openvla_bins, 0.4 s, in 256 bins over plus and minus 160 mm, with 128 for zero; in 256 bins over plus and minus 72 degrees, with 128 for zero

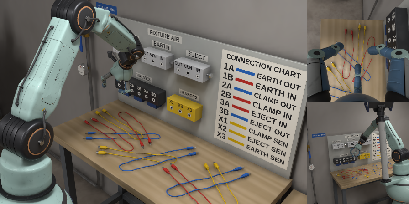R -166 -72 1548, -35 53 77, 92 3 40, 61, tips 0 -47 146, 30 17 136, -30 17 136. Base. Camera 880, 0 -89 -46

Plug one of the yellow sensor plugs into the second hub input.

109 153 192 114 162 181 57 128 141 118 123 125 129 134 125 128 128 128 128
